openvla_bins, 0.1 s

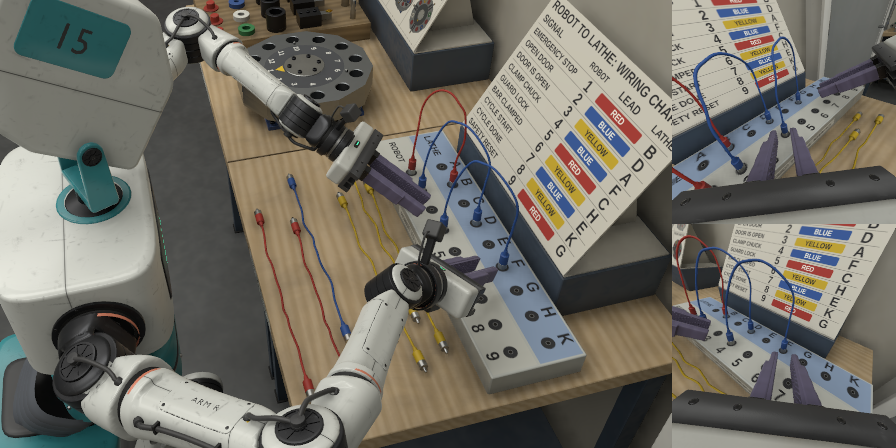R 234 73 1188, 61 -7 79, 71 48 -51, 23. L 148 -38 1305, 81 58 11, -36 64 -67, 23. Base. Camera 973, 0 -72 -69

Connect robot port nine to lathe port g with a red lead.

117 134 119 125 126 128 47 122 126 128 130 127 129 47 128 128 128
